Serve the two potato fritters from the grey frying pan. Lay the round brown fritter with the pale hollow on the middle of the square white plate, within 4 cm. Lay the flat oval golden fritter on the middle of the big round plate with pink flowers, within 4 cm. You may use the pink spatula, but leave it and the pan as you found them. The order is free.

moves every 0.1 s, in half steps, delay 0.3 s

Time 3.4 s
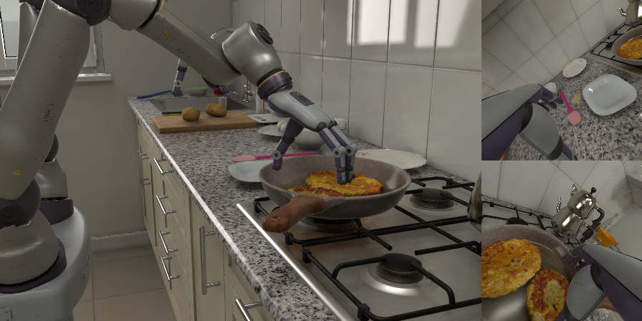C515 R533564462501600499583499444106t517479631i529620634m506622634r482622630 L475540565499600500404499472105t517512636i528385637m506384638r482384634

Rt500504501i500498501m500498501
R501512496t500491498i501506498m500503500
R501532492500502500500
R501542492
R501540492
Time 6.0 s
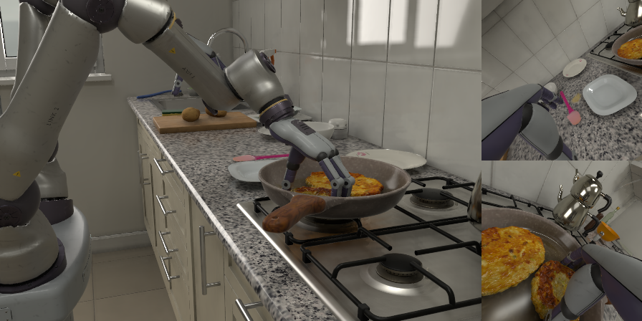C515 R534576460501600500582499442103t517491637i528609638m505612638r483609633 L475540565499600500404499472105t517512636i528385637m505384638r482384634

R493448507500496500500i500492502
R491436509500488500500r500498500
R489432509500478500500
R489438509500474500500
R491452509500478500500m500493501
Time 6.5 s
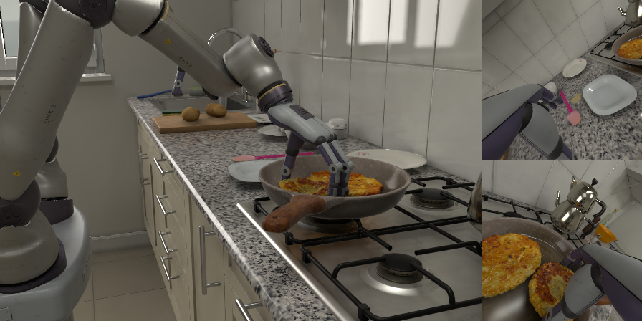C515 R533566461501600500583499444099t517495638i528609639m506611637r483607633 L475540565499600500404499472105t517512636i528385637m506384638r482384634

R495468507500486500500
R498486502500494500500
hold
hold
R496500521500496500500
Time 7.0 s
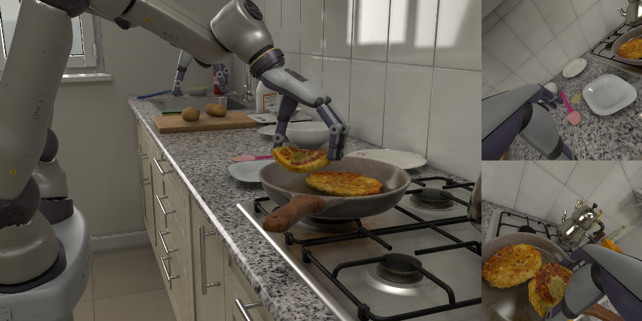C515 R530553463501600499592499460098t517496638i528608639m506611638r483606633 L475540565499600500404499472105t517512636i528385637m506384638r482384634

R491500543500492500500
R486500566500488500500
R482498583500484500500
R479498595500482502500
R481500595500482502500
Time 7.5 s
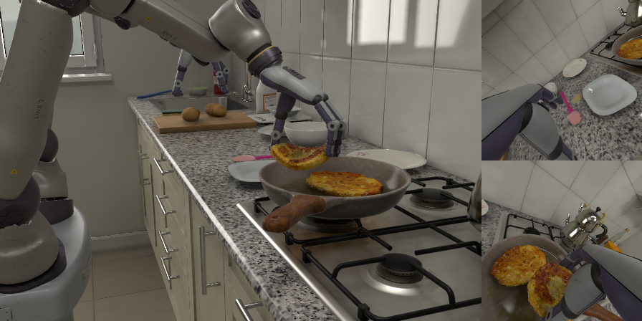C515 R529553469501600499593499464097t517496638i528608639m505611638r483606633 L475540565499600500404499472105t517512636i528385637m506384638r482384634

R482502597502482500500
R479506595502482500500
R479512595500482502500
R481520595500482502500
R483532589500484500500
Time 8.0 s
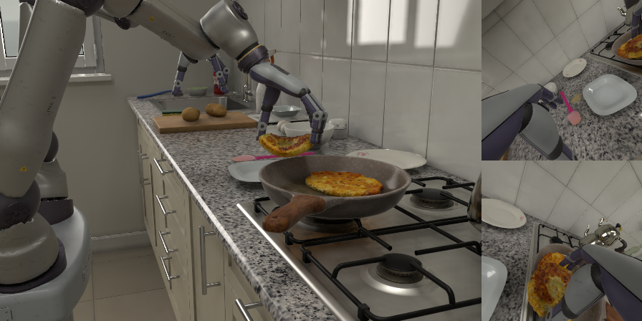C515 R523554498501600500598499482097t517496638i528608639m506611638r483605633 L475540565499600500404499472105t517512636i528385637m505384638r482384634

R482540587502488500500
R482548587502490500500
R483552579502490500500
R486550566502490500500
R488548550500492500500
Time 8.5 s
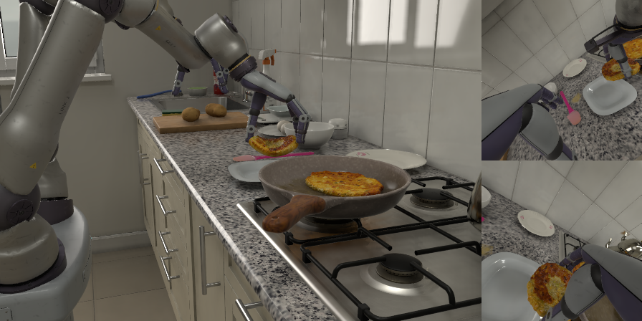C515 R519563523500600500600500496097t517496638i528608639m506611638r483605633 L475540565499600500404499472105t517512636i528385637m505384638r482384634

R492542533
R495538523
R497534512
R499532506m500494500
R500520502t500509502i500496501m500496500r500501500
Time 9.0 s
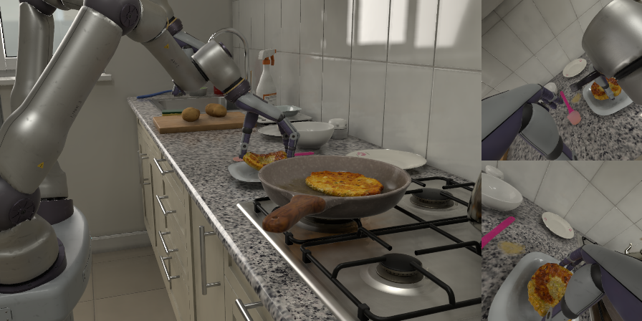C515 R516575536500600499600500502097t517496638i528608639m506610638r483605633 L475540565499600500404499472105t517512636i528385637m505384638r482384634

Rt499500500i500501500m500501500r499506501
Rt500490496i501510496m500508498r499512499
Rt500488495i501511495m500509497r499514497
Rt500490495i501509495m500507497r499509497
Rt500495498i500504499m500503499
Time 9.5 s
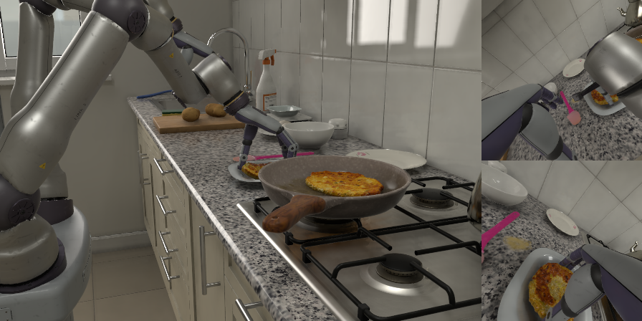C515 R516581537500600500600500501105t517491637i528611638m505614638r483610634 L475540565499600500404499472105t517512636i528385637m506384638r482384634

Rt499500500i500500501
Rt500502501i500499501
Ri500499500m500499500
hold
hold
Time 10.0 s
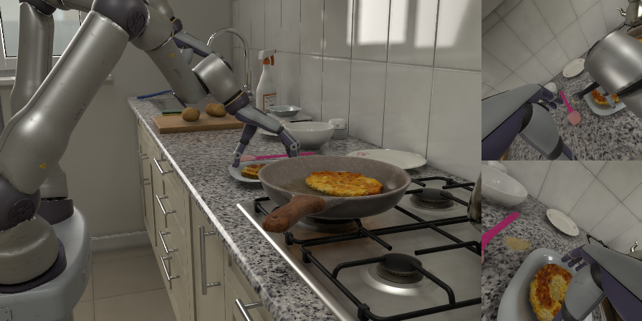C515 R516580537500600500600500501106t516482633i529621635m506622635r482621631 L475540565499600500404499472105t517512636i528385637m506384638r482384634

R500480500500498500500
R502462498500496500500
R503454494502486500500
R507458491502474498500
R508458487502470498500
R508456487502468498500
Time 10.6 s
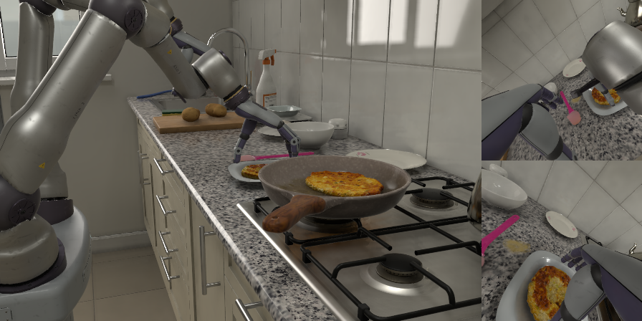C515 R516574537500600500600500507106t517483633i529620635m505621635r482621631 L475540565499600500404499472105t517512636i528385637m505384638r482384634

R512458482502466498500
R516466480502468498500t500502501i500496502m500498501r500498501
R524466465501472496500i500498501m500499500r500495503
R534470451501480496500t500506501i500496501m500498500r501494503
R549480436501486496500t500504502i500495502m500496502r500497502
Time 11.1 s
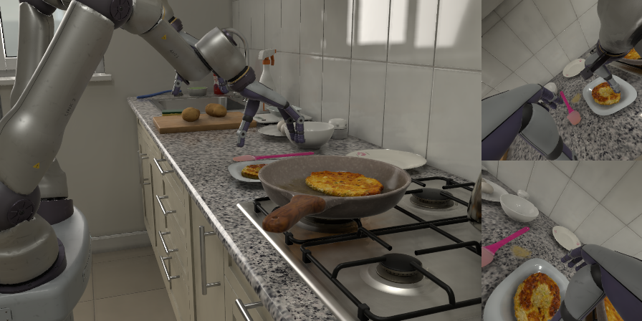C515 R519564533503600502594497534106t517483633i529620635m505621635r482621631 L475540565499600500404499472105t517512636i528385637m506384638r482384634

R555492425501490496500t500507503i499493503m500491503r501494500
R558496418503494496500t500507502i499491502m500490502r501489500
R559496420503494496500t500509501i499490500m500490501r501488500
R557496422501492496500t500506500i499490499m500489500r501488500
R558498418501492496500t500509500i499491499m500488500r501488500
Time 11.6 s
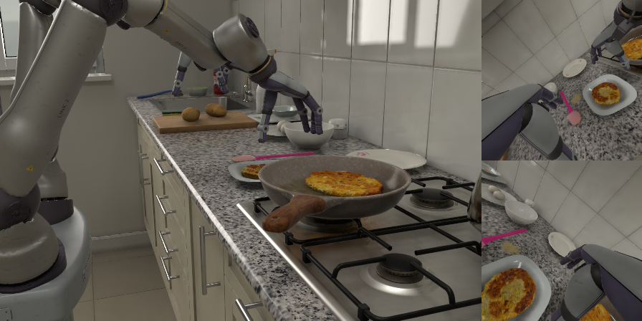C515 R531558516506600504587492548106t517490636i528612638m506613638r483612634 L475540565499600500404499472105t517512636i528385637m505384638r482384634

R559500420501494496500t500512500i499488500m500488500r501488500
R559504422501494496500t500512500i499487500m500488500r501488500
R548518434500494496500t500511500i499488500m500488500r500495500
R541532443t500510500i500495500m500495500r500495500
R528536462500498498500t500503500i500497500m500496500
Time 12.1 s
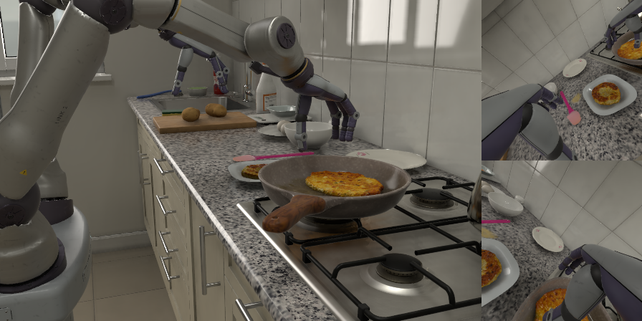C515 R547558494510599508584488553072t517506637i526594638m506595638r485592634 L475540565499600500404499472105t517512636i528385637m505384638r482384634

R517530476t500503500
R509518489t500501500m500499500
Rt500507499i500496499m500498499
Rt500501500i500499500m500499500
Rt500501500i500501500
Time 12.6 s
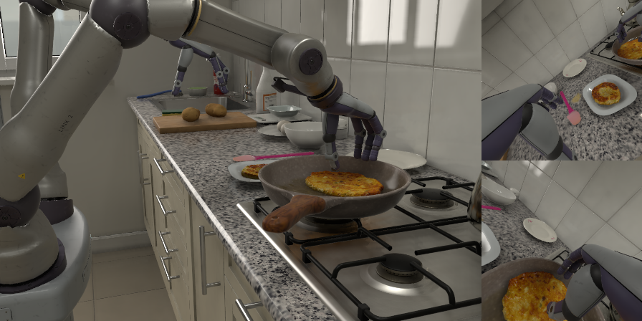C515 R555565483512599508582486556053t517516637i526585638m506585638r485585634 L475540565499600500404499472105t517512636i528385637m506384638r482384634

R498502500m500501500
R498520500
R496536499
R493538493
R486528484
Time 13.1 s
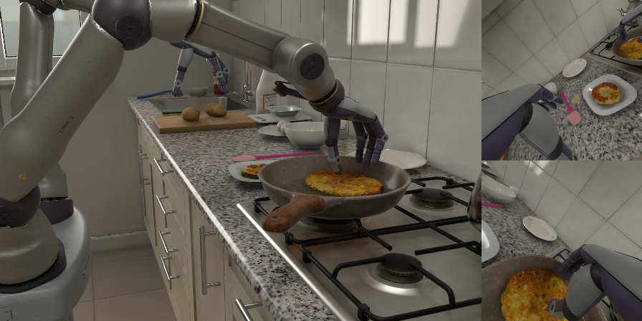C515 R555568483512599508582486556050t517518637i526585638m505585638r485585634 L475540565499600500404499472105t517512636i528385637m506384638r482384634

R478516472
R471510461t499496500
R469500461t498493501
R474492469t497489501i500502500m500502500r500502500
R484488484498500502500t498485501i501506500m500506500r499506500
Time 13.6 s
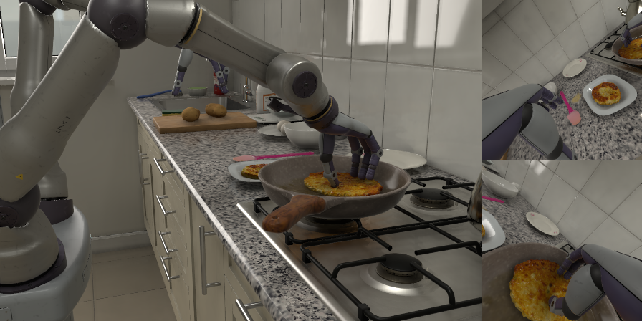C515 R551572477512599508582485555044t518525636i526585638m506585638r485585634 L475540565499600500404499472105t517512636i528385637m505384638r482384634

R493488495497500504500t499494500i500502500m500502500r500502500
R496492500497500506500t501495500i501506500m500506500r499506500
R498496502497500506500t501500500i500503500m500503500r500503500
R498496502497500504500t501494500i501508500m500508500r499508500
R498496500497500504500t500499500i500502500m500502500r500502500
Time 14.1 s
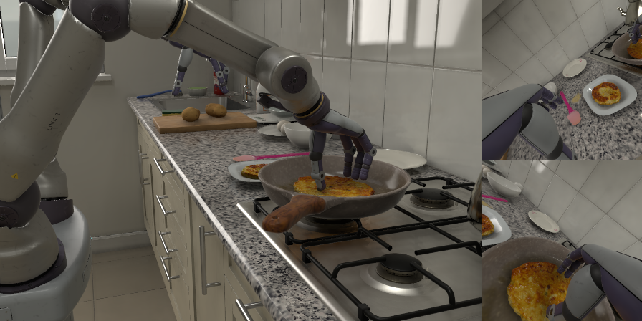C515 R547570473509599506582489556062t516511637i526589638m505590638r485590634 L475540565499600500404499472105t517512636i528385637m506384638r482384634

R498496500495500507500t500494500i501506500m500506500r499506500
R498498502495500507500t500498500i500502500m500502500r500502500
R496498502497500506500t500493500i501507500m500507500r499507500
R496498500497500504500t500489500i501511500m500511500r499511500
Rt500485499i501512501m500516500r499512500
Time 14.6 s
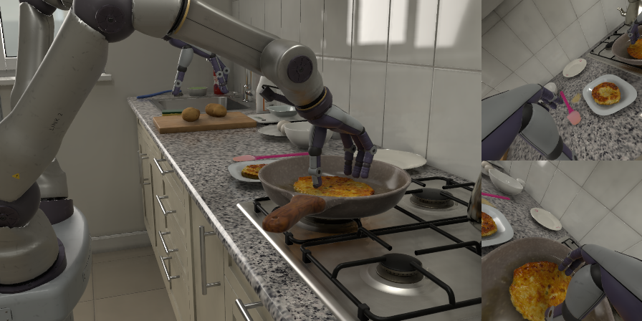C515 R546569473504600502583496556076t516505637i527597638m505597638r484598634 L475540565499600500404499472105t517512636i528385637m505384638r482384634

Rt500484496i502516497m500517498r498517497
Rt500484494i502515494m500515495r499515495
Ri501512494r499511496
Rt500495498i501505497
R500502502500498502500t500499499
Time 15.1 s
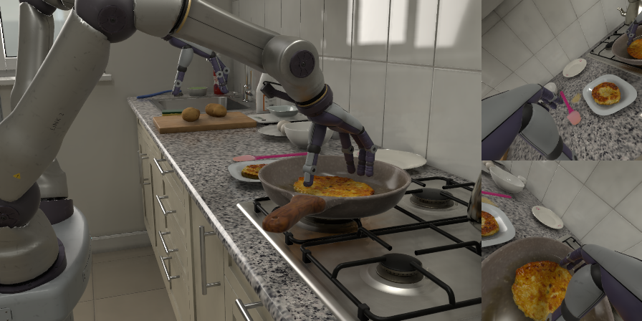C515 R545569473502600501583498556106t517484634i529618636m505619635r482619631 L475540565499600500404499472105t517512636i528385637m506384638r482384634

R500504504500492502500
R502504504500486500500
R503504506500480500500
R505506505500478500500
R505508505500478500500
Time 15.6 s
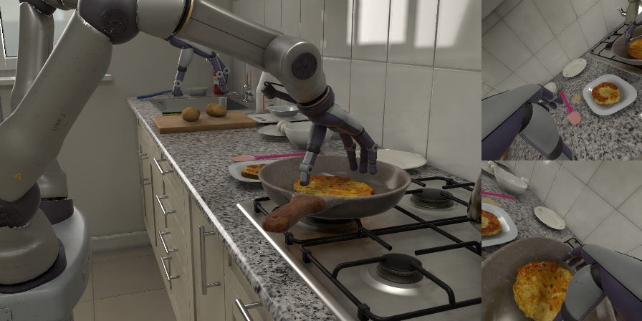C515 R545569474501600501580499561106t517480631i529623633m505623633r482623630 L475540565499600500404499472105t517512636i528385637m506384638r482384634

R503508506500478500500
R503508506502478500500
R503510506502480500500
R502512504500484500500
R502516504500488502500
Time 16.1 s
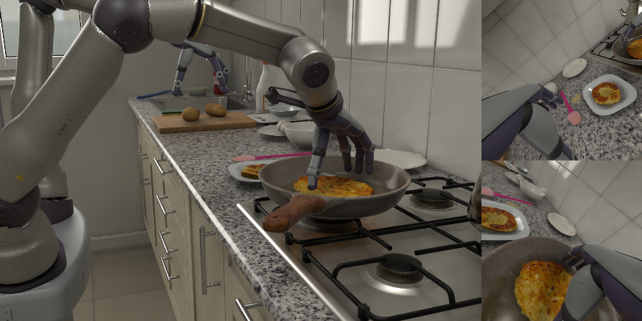C515 R546571476501600501565498576106t517479631i529623633m505623633r482623630 L475540565499600500404499472105t517512636i528385637m505384638r482384634

R502520502500494502500
R500522502500498500500
R500514502
hold
R500502500
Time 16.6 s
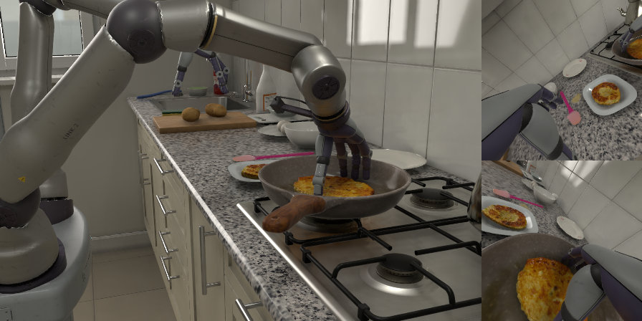C515 R547576476501600501557499582106t517479631i529623633m506623633r482623630 L475540565499600500404499472105t517512636i528385637m505384638r482384634

Rt500504502i499495503m500498502r500497502
Rt500509505i499490505m500492505r501491504
Rt500512506i499486505m500489505r501488504
Rt500514505i499492503m500488503r501489502
Rt500509503i500497501m500495501
Rt500503501i499495500m500495500
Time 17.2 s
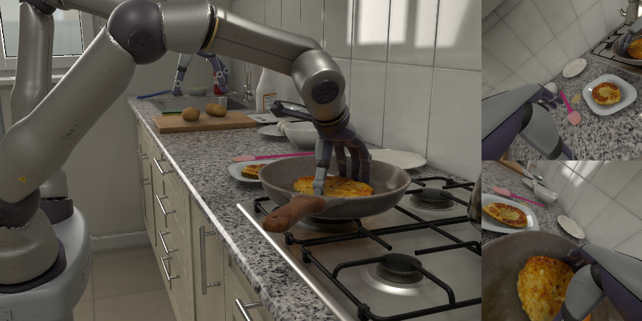C515 R547576476501600501557499582106t516483634i528614637m505617637r482615633 L475540565499600500404499472105t517512636i528385637m506384638r482384634

Rt500508502i500495501m500498500r500498500
Rt501522505i499488503m500493501r500498500
Rt501536506i499481504m500489501r500498500
Rt501540505i498478503m500486501r500497500
Rt501536503i499480501m500487500r500496500
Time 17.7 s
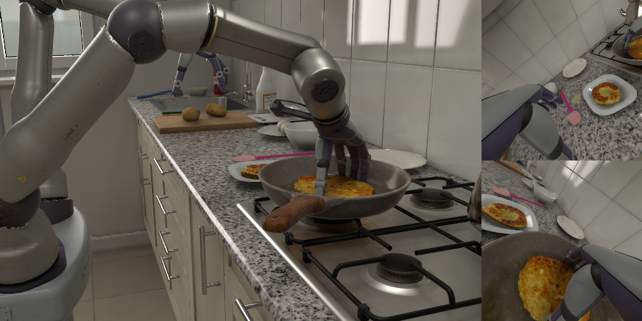C515 R547576477501600501557499582106t516485635i528612638m505612637r483609634 L475540565499600500404499472105t517512636i528385637m506384638r482384634

Rt501533502
Rr500496500
R500506500t501527502i499487501r500496500
R500500500t501524502i499488501m500492500r500496500
R500490502t501522502i499489501
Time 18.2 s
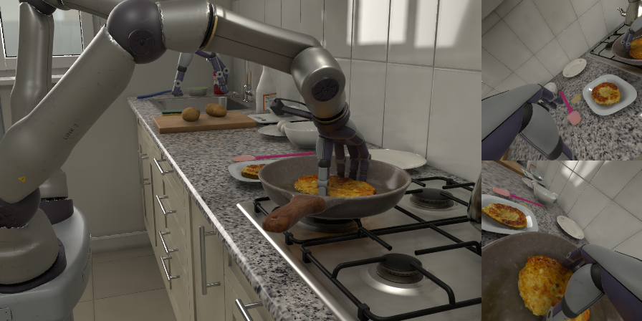C515 R547576476501600501557499582090t516498638i527602639m505606638r483606633 L475540565499600500404499472105t517512636i528385637m506384638r482384634

R498480502t501517502i500492500m500494500
R498472502
R499458504500502500500r500497501
R499442506500506500500
R499426506500516500500t501512500i500493500m500495500r500498500
R499418508500526500500t500506499i500496500m500496500r500497500
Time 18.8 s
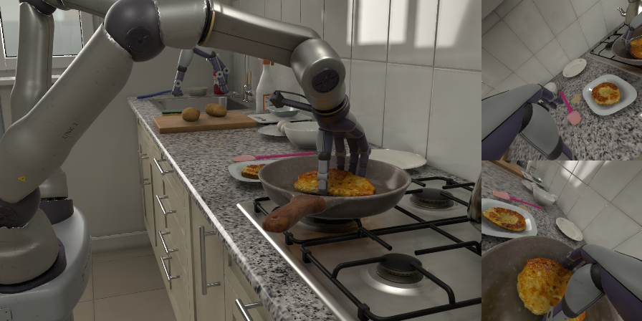C515 R547569477501600501558499582081t516505639i527600639m505604638r484602634 L475540565499600500404499472105t517512636i528385637m505384638r482384634

R499430508500526500500t499481497i501509499m500504500r500503500
R499446506500520500500t499480498i501509499m500504500
R499472504500510500500t500487498i501508499m500504500
hold
hold
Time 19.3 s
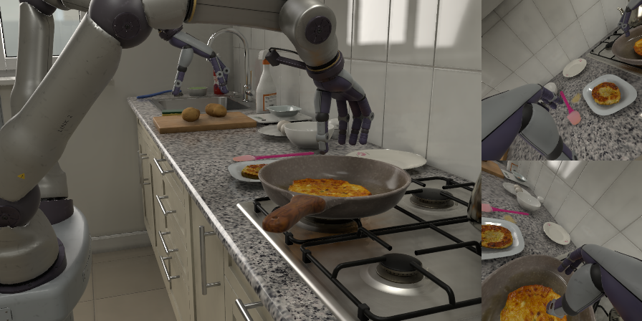C515 R546551479501600501571499570077t516506639i527598639m506601638r484602634 L475540565499600500404499472105t517512636i528385637m505384638r482384634

hold
R499520490500494500500t500495500i500505500m500505500r500505500
R495540478500488500500t500496500i500504500m500504500r500504500
R494554468500482500500t500492499i501508500m500509500r499508500
R492562467500480500500t500497500i500504500m500504500r500503500
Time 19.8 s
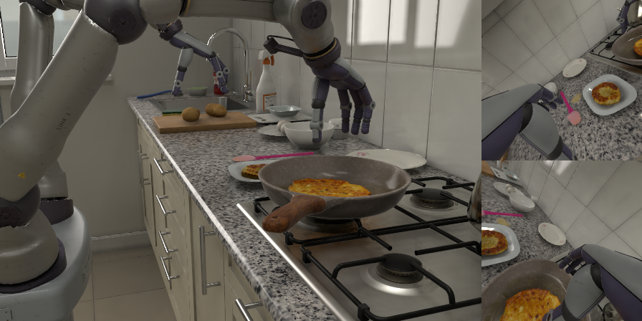C515 R546551478501600501572499570090t517498637i527604638m506604638r483605634 L475540565499600500404499472105t517512636i528385637m505384638r482384634

R493568473500484500500t500493499i501507499m500508500r499507499
R496564482500490500500t500489495i501510495m500511496r499511496
R499556490500494500500t500488495i501511495m500512495r499512495
R500546498t500492496i501507496m500507496
R498536500
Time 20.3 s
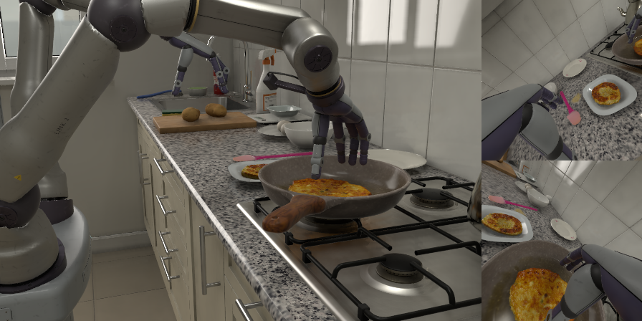C515 R544567471501600501561499579106t516486635i529616637m505617637r482617633 L475540565499600500404499472105t517512636i528385637m506384638r482384634

R500528500
R500516500
Rt500501499
Rt500501500
Rt500504502i500497502m500497502r500498502
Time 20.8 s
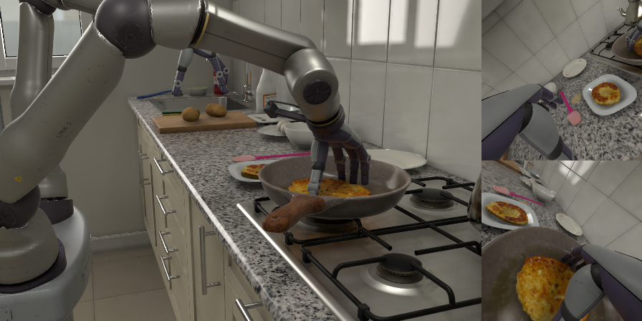C515 R544577471501600501560499580106t516478631i529623633m505624633r482624629 L475540565499600500404499472105t517512636i528385637m505384638r482384634

Rt500509505i499491505m500491505r501492505
Rt500512505i499488505m500488504r501488504
Rt500512503i499488503m500488502r501487502
Rt500506502i500498501m500499500r500495501
Rt501520504i499490503m500496501r500497500
Rt501533505i499482504m500492502
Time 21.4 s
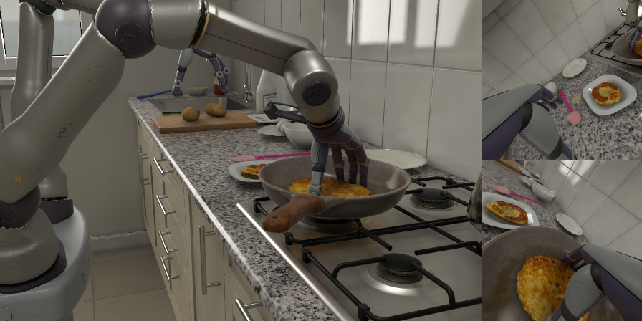C515 R544576471501600501560498580106t516487635i528614637m506615637r483614633 L475540565499600500404499472105t517512636i528385637m506384638r482384634

Rt501536504i499480504m500490502r500499500
Rt501535502i499480502m500488500r500497500
Ri499482502m500489500
hold
Rt502530500i499484501m500490500r500497500
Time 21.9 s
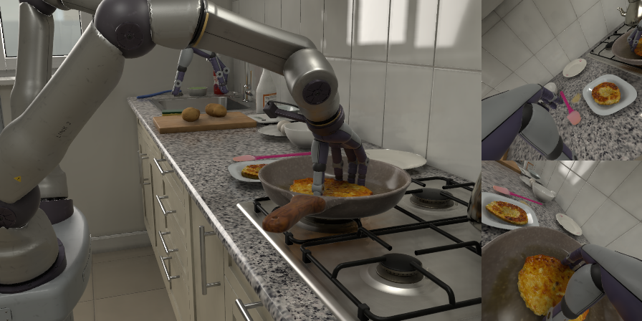C515 R544576471501600501560499580094t516499638i528608639m505611638r483609634 L475540565499600500404499472105t517512636i528385637m505384638r482384634

Rt502528500i499485501m500491500
Rt502527500
Rt502525500i499487501r500497500
Rt501521500i499489501m500493500
R500502500t501520501i499490501
R498496500t501519501r500497501
R498488500t501519501m500494500
R500484500t501517501i499491501
R502480502
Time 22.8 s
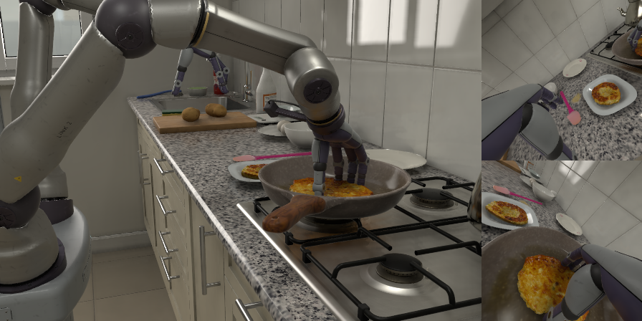C515 R544575471501600501560499580090t516500638i527604639m505608638r483607633 L475540565499600500404499472105t517512636i528385637m505384638r482384634

R502474502
R500466504
R502462504r500499500
R502464502
R500470502r500499500
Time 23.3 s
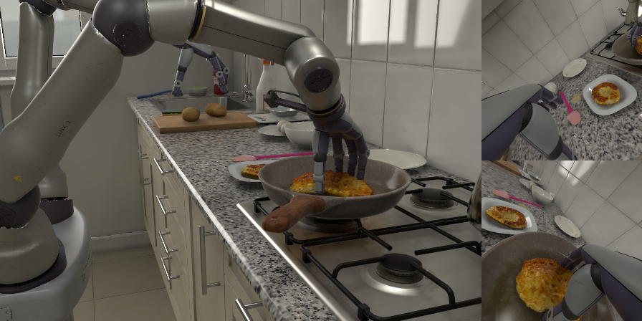C515 R544570471501600501560499580085t516504639i527603639m505607638r483604634 L475540565499600500404499472105t517512636i528385637m505384638r482384634

R500482502i500492500
Rm500495500
Rt501513500r500499500
Rm500495500
Ri500493500m500495500r500498500
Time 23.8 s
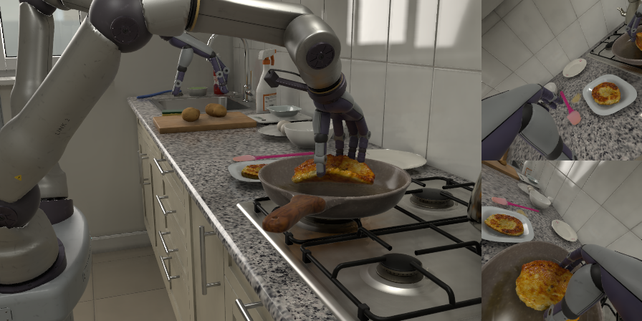C515 R545562472501600501560499580082t517505639i527601639m505606638r484603634 L475540565499600500404499472105t517512636i528385637m505384638r482384634

Rt500512499i500492500m500494500
R500496500t500512499r500498500
R500484502500504500500t500512499i499492500m500494500r500498500
R501470506500508500500t500508499i500493500m500494500r500497500
R501456510500514500500t500504499i500495500m500495500r500496500
R504448516500518500500t500502500i500497500
R512452533501518496500t500502500i500498500r500497500
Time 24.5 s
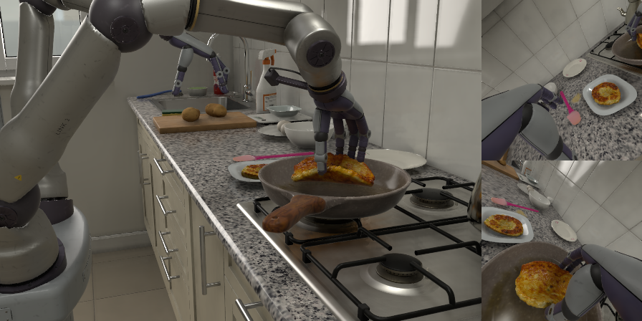C515 R545560472501600501562499579075t517510638i527599639m505604638r484600634 L475540565499600500404499472105t517512636i528385637m505384638r482384634

R522462550505520493500t500503500i500498500m500497500
R532480567507518491500t500504500i500498500
R540494578507518489500t500504500i500498500
R544500583508518487500i500498500
R544500583508516487500t500505500i500498500
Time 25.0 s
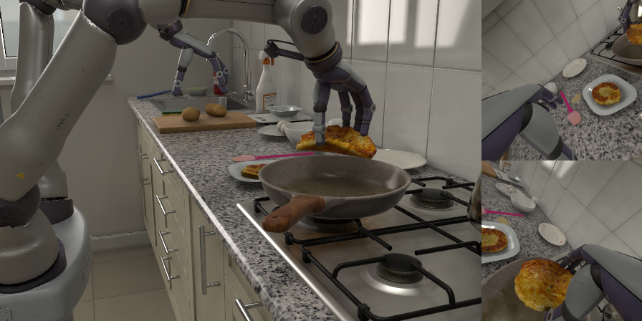C515 R549549481504600503574495567085t516501637i527600638m505604638r484596634 L475540565499600500404499472105t517512636i528385637m505384638r482384634

R542500583508516487500m500497500
R542500581508516487500t500506501i500498500
R544502583508518487500
R544506583508518487500
R542510583508516485500
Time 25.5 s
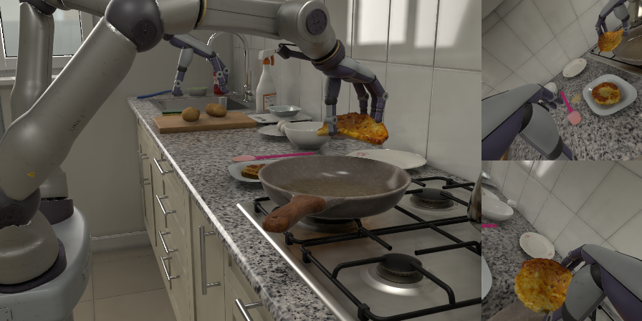C515 R562549506517598510583481552089t516498636i527601638m506605638r484596634 L475540565499600500404499472105t517512636i528385637m506384638r482384634

R542516583508514485500t500507501
R544520581510508483500
R544528579510504481500
R543532575508500481500
R542538576508500481500i500498500
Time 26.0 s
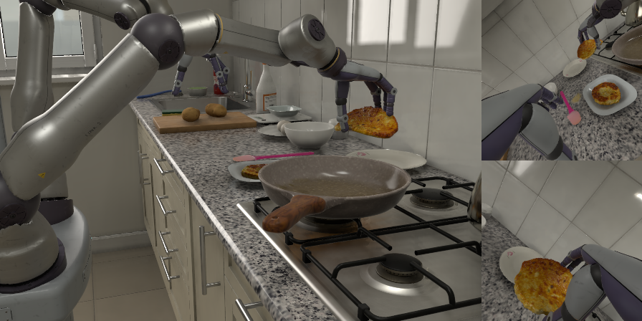C515 R573551527529595513586468539091t516496636i527601638m505605638r484596634 L475540565499600500404499472105t517512636i528385637m505384638r482384634

R542540576510500481500
R539540570510500481500
R533540558508500483500
R527538543506500487500
R522536528
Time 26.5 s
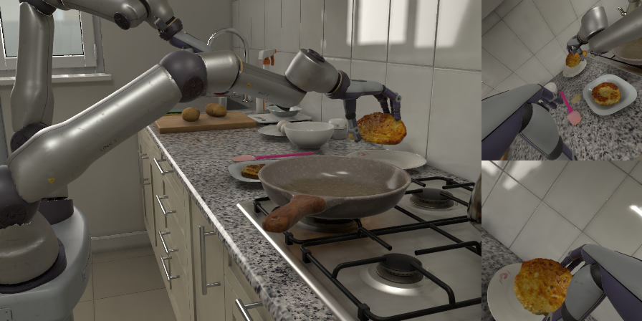C515 R585561548545587520580451535091t516495636i527601638m506605638r484596634 L475540565499600500404499472105t517512636i528385637m505384638r482384634

R517536520
R512532515
R507528509
R504514503
hold
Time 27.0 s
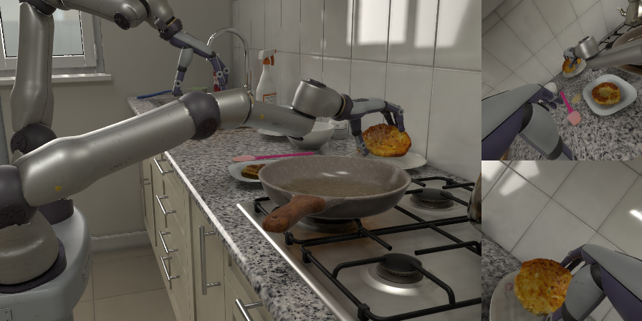C515 R591573558551583523576445534091t516495636i527601638m506605638r484596634 L475540565499600500404499472105t517512636i528385637m505384638r482384634

R500498500
hold
hold
Rt500504501i500502501m500499500r500505500
Rt500498501i500503502m500505500r499512500
Rt500496501i501510501m500507500r499516500
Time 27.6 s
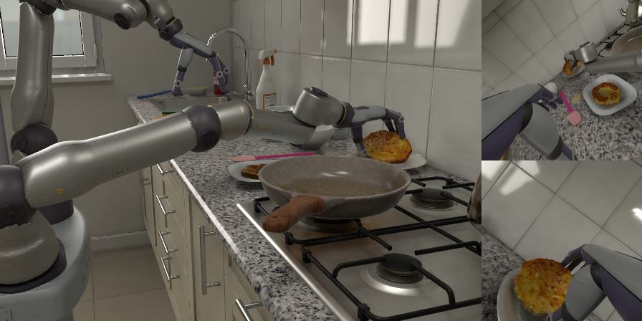C515 R591575558551583522576444534091t516495636i527601638m505605638r484596634 L475540565499600500404499472105t517512636i528385637m506384638r482384634

Rt500498500m500505499r499513500
Ri501506499m500503500
Rt500497499i500505498m500504499r500505499
R500500500t500491496i501508496m500508497r499508497
R500494500t500492497i501507497
